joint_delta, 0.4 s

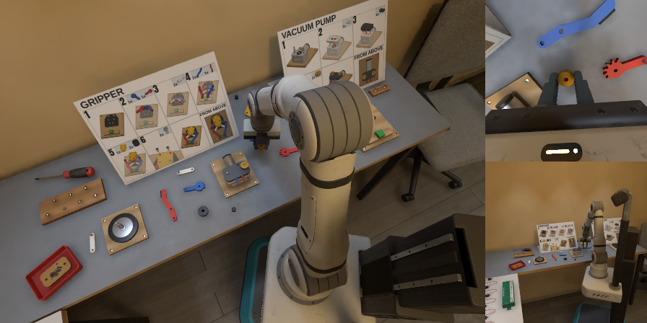R joints 65 16 124 0 40 18, 231 -375 841, 0 0 -100, -99 -12 0, 24. Torso joints 380. Base. Camera 196 114 1651, 10 -46 -88, -99 -14 -3

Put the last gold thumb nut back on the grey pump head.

R500490496500514490491 B500500500
